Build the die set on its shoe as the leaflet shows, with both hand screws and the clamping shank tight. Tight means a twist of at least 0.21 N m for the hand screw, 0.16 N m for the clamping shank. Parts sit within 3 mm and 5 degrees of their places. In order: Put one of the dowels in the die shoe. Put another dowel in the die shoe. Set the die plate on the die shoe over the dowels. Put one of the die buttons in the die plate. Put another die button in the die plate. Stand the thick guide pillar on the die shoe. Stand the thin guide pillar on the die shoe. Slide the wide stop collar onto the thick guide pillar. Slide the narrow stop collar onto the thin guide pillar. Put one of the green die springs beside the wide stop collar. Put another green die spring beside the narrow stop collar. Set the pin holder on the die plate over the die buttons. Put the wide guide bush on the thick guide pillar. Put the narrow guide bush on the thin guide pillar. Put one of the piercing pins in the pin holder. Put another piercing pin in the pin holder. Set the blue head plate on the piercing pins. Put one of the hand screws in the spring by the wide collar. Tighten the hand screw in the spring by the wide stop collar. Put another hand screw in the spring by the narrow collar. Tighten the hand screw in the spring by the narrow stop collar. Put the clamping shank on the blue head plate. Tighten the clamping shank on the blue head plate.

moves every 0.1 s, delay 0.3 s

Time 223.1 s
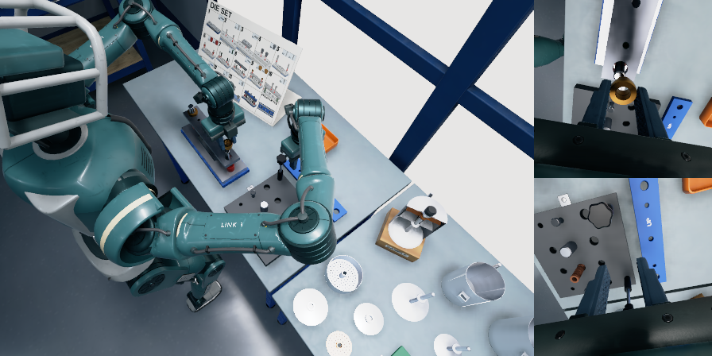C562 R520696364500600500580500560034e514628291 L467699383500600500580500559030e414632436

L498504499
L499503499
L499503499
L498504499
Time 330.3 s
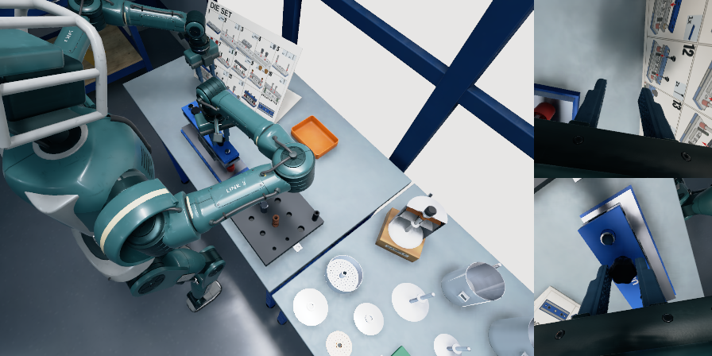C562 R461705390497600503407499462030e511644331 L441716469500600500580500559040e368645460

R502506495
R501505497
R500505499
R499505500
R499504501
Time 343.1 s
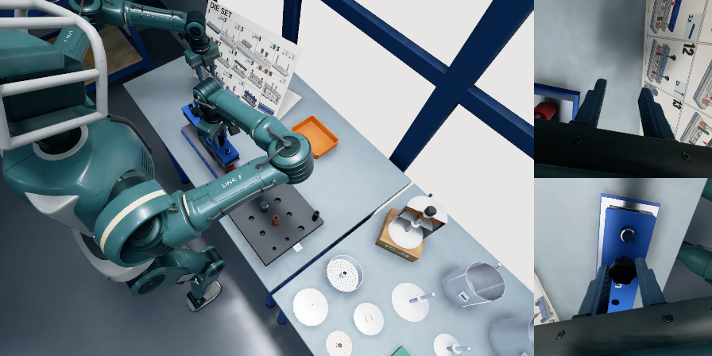C562 R460706390501600503448502415030e509638333 L441716469500600500580500559040e368645460

hold
hold
R500500500500500500513
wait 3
R501501500500494500500
R501502500500477500500
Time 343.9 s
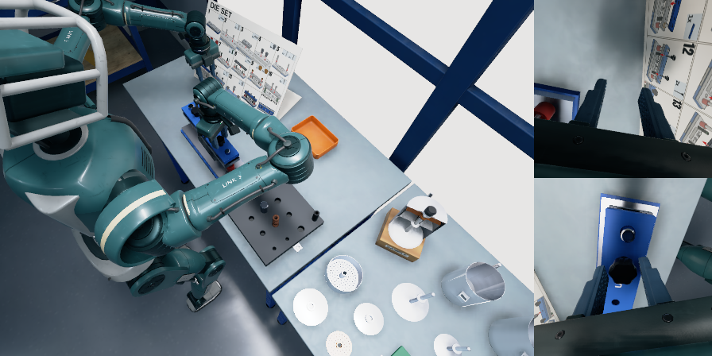C562 R460706390501600502448502415043e509638333 L441716469500600500580500559040e368645460

R500503500500460499500
R500502499501450498500
R500501500501444498500
R500500500500442498500
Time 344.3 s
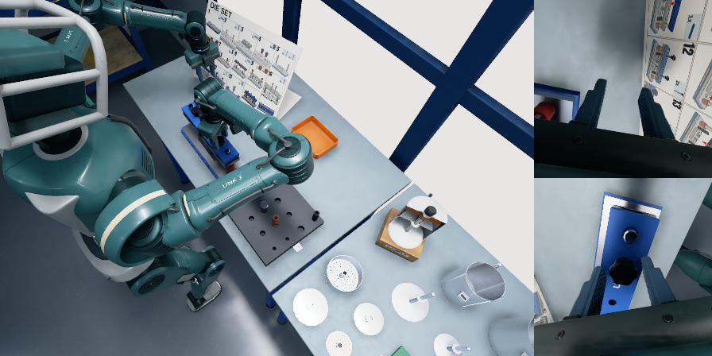C562 R461706390500600502468502405043e509639333 L441716469500600500580500559040e368645460

R500500500500442497500e500500500
R500500500500442498500
R500500500500442498500
R500500500500442498500
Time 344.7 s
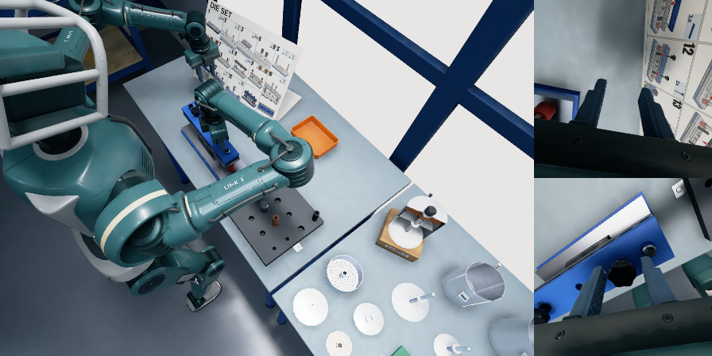C562 R461707390500600503538503408043e509641332 L441716469500600500580500559040e368645460

R500500500500442497500
R500500500500442497500e499500502
R500500500500442498500
R500500500500442498500
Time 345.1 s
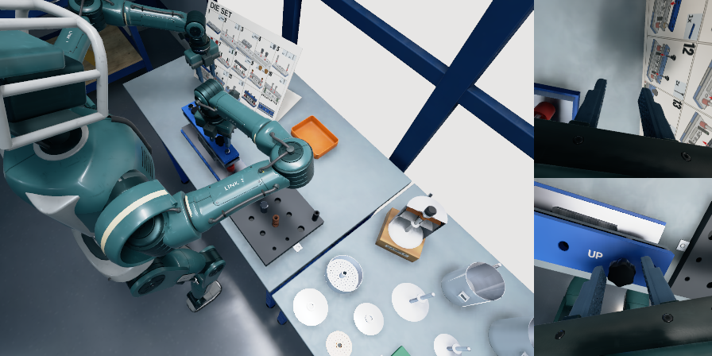C562 R461707390500600503595501469043e510642332 L441716469500600500580500559040e368645460

R500501500500442498500
R500500500500443498500
R500500500500442498500
R500500500500442498500e499499501
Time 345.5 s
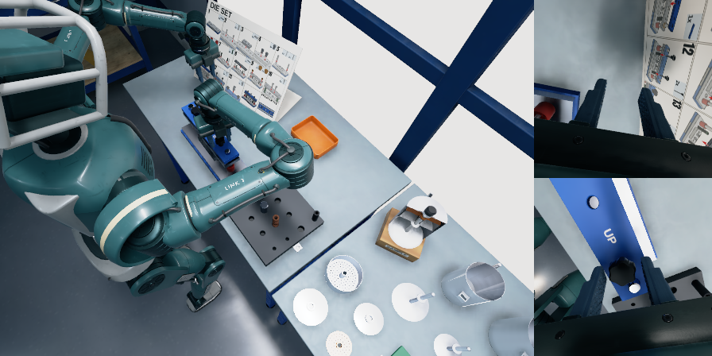C562 R461707390501600503586498552043e510642332 L441716469500600500580500559040e368645460

R500500500500442498500
R500500500500442498500
R500500500500442497500
R500500500500442497500
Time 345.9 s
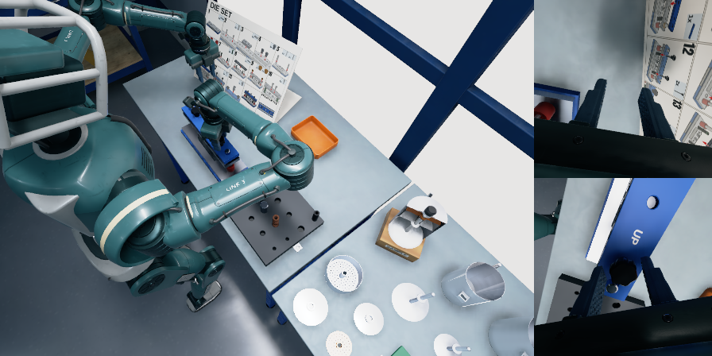C562 R461707390500600503517497598043e510643332 L441716469500600500580500559040e368645460

R500500500499442498500
R500500500499442498500
R500500500500442498500e499499501
R500500500500442498500
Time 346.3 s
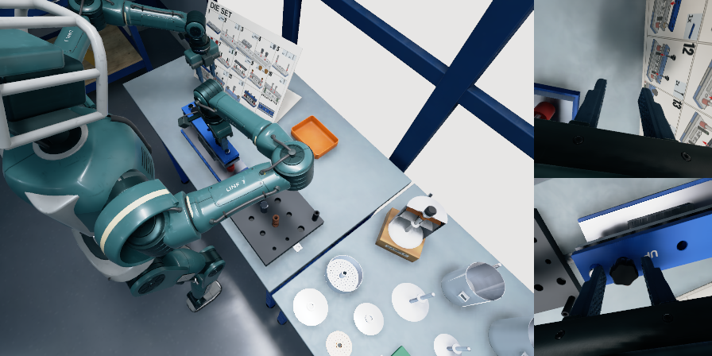C562 R461707390501600503428498570043e510644332 L441716469500600500580500559040e368645460

R500500500500445498500
R500500500500449498500
R500500500500461498460
R500500500500480499460
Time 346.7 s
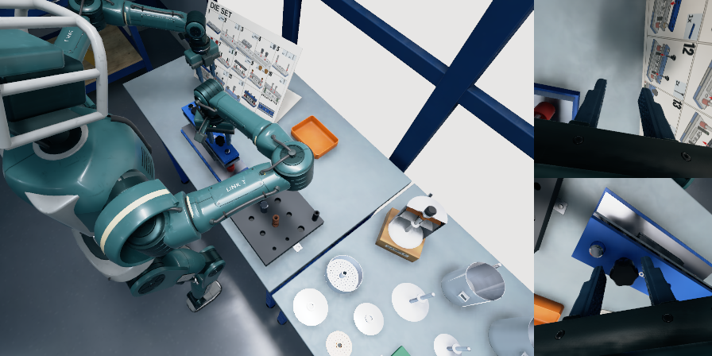C562 R461707390500600503400500492043e510645332 L441716469500600500580500559040e368645460

R500500500500494500462
hold
R500500500500507500500
R500500500500523501500
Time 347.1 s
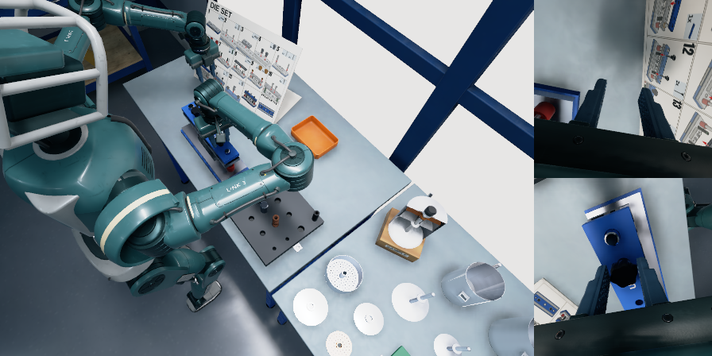C562 R461707390500600503414502449031e510645332 L441716469500600500580500559040e368645460

R500500500500539502500e500495499
R501500500500551502500
R501500501500557503500
R501500501501558504500
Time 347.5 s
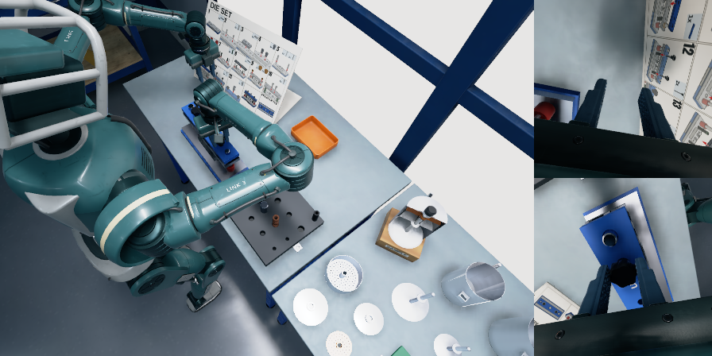C562 R461707390501600503408502462030e510645333 L441716469500600500580500559040e368645460

R501500501502558504500
R501500501502559504500
R501500500502559504500
R502500500502559504500e502497495
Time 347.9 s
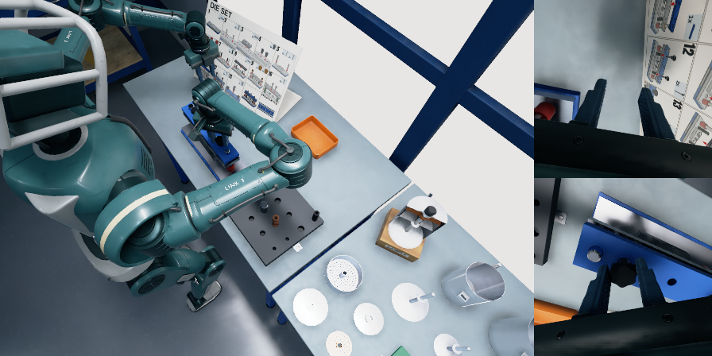C562 R460707390502600502408501538030e509644333 L441716469500600500580500559040e368645460

R502500500502558503500
R502500500502559502500
R502500500502559502500
R502500499502558502500
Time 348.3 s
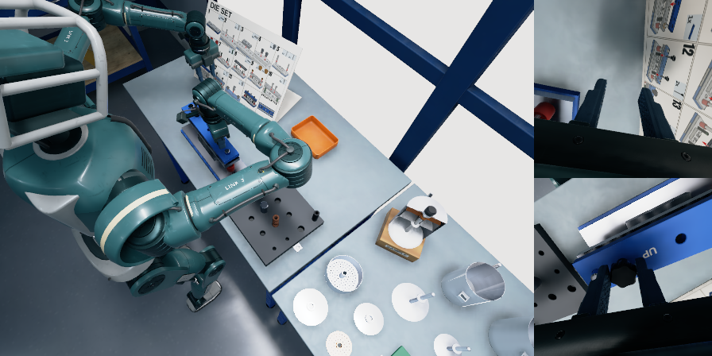C562 R460707390501600501469499595030e509643334 L441716469500600500580500559040e368645460

R502500499502558502500
R502500499501559502500
R502500499501558502500e501496497
R502500498500558502500
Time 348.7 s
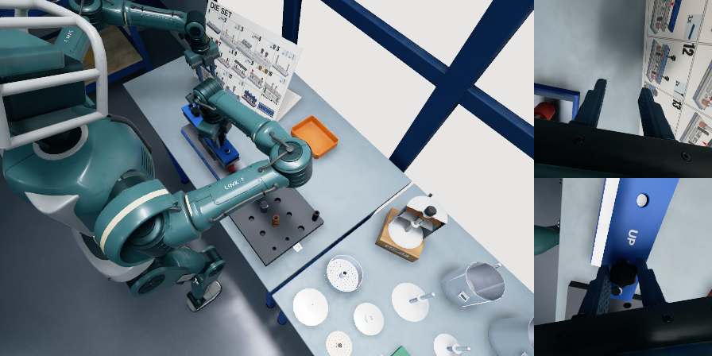C562 R460707390500600502551498586030e509643333 L441716469500600500580500559040e368645460

R501500498500559503500
R501500498500558504500
R501500498500559504500
R501500498500559504500e501496497
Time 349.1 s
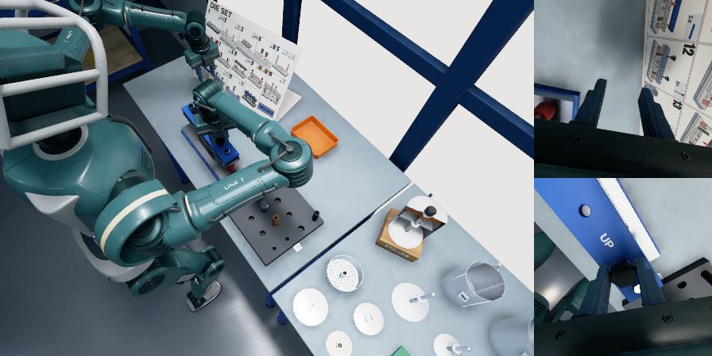C562 R460707390501600504599498517030e509642333 L441716469500600500580500559040e368645460

R500500498501558504500
R500500499501558504500
R500500499501558504500
R500500499502559504500
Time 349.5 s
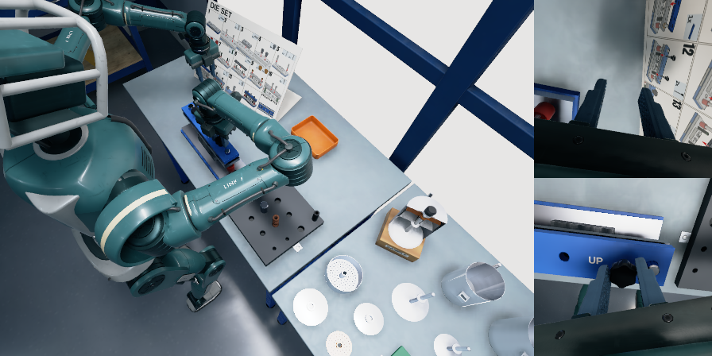C562 R461707390502600502570500428030e509640334 L441716469500600500580500559040e368645460

R500500499502556503500
R500500499502550502500
R500500500502539501500e500494498
R500500500501521501500
